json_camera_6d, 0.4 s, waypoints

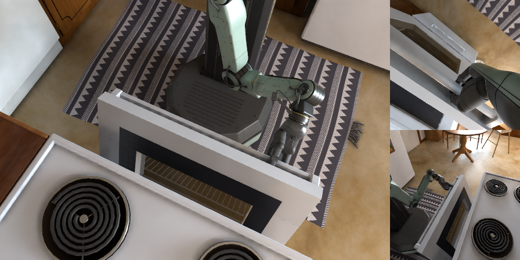R 237 112 1015, -43 74 -52, -8 54 84, 0, tips 20 52 144, 28 70 150, 5 63 148, -16 70 145. Camera 1755, 0 -39 -92
{"arm": {"position": [0.237, 0.112, 1.015], "rotation": [-0.898, -0.403, 0.175, -0.081, 0.543, 0.836], "gripper": 0.000, "thumb": [0.020, 0.052, 0.144], "index": [0.028, 0.070, 0.150], "middle": [0.005, 0.063, 0.148], "ring": [-0.016, 0.070, 0.145]}}

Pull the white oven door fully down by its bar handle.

{"arm": {"position": [0.238, 0.106, 1.019], "rotation": [-0.902, -0.398, 0.169, -0.078, 0.534, 0.842], "gripper": 0.000, "thumb": [0.022, 0.069, 0.138], "index": [0.026, 0.045, 0.140], "middle": [0.006, 0.059, 0.146], "ring": [-0.015, 0.062, 0.142]}}
